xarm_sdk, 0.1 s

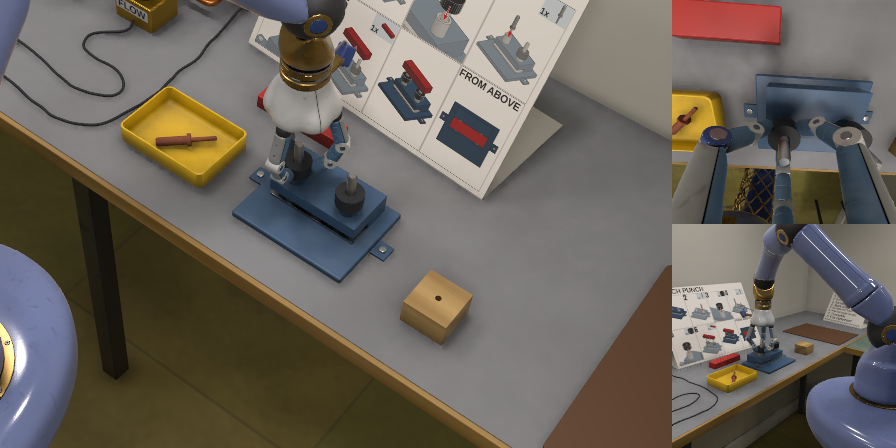R 541 -93 71, 0 1 -100, -43 -90 0, 29, tips 0 -23 145, 19 12 145, -20 10 145. Base. Camera -217 -631 1104, 53 33 -78, 60 -79 8
arm.set_servo_cartesian([540.9, -93.2, 70.9, -179.7, 0.3, -25.3])
arm.set_gripper_position(173)
arm.move_thumb(0.0, -22.6, 145.1)
arm.move_index(19.4, 11.8, 145.3)
arm.move_middle(-19.7, 9.9, 145.4)
base.move(0.0, 0.0, 0.0)

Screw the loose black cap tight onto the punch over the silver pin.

arm.set_servo_cartesian([542.1, -93.5, 70.7, -180.2, -0.1, -54.7])
arm.set_gripper_position(83)
arm.move_thumb(0.0, -14.5, 142.1)
arm.move_index(8.4, 5.8, 140.3)
arm.move_middle(-8.2, 4.5, 140.4)
base.move(-0.1, 0.0, 0.0)
